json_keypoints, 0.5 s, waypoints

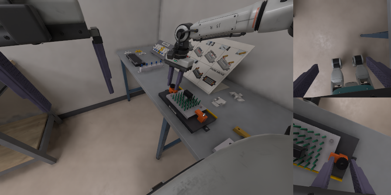R 494 -374 70, 0 0 -100, 97 23 0, 42. L 371 30 249, 0 0 -100, 0 -100 0, 128. Base. Head -26 43. Camera 145 -36 404, 66 -32 -68, -44 -90 0
{"right": {"points": [493.6, -373.9, 190.0, 463.7, -381.1, 69.9, 524.3, -366.9, 70.1]}, "left": {"points": [371.0, 30.8, 368.6, 371.3, -43.6, 248.8, 370.7, 104.4, 248.4]}, "base": [0.0, 0.0, 0.000], "head": [-0.450, 0.749]}

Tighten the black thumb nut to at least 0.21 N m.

{"right": {"points": [494.1, -374.5, 190.1, 485.8, -404.4, 70.0, 502.7, -344.5, 70.1]}, "left": {"points": [371.4, 31.5, 368.5, 372.0, -42.8, 248.7, 371.0, 105.2, 248.3]}, "base": [-0.4, 0.0, 0.000], "head": [-0.448, 0.749]}
